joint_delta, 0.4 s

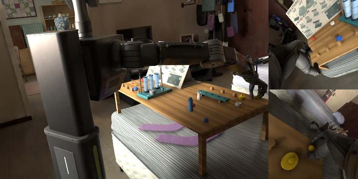R joints 84 53 -118 42 87 -34 41, 614 -583 236, 0 0 -100, 78 -62 0, 33, tips 13 16 104, 20 62 105, 5 62 105, -8 34 56, -18 33 50. L joints 112 65 -123 108 76 -41 30, 541 276 351, 0 0 -100, -94 34 0, 24, tips 13 -14 90, 13 -64 91, 5 -37 62, -8 -34 56, -18 -33 50. Torso joints 676. Base. Camera -618 -662 698, 79 53 -31, 53 -84 -10

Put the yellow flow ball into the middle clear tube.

R497499500498500502501491t500505500i500496500m500495500r500500500l500500500 L500500500500500500500501t500501500i500500500m500500500r500500500l500500500 B500500500
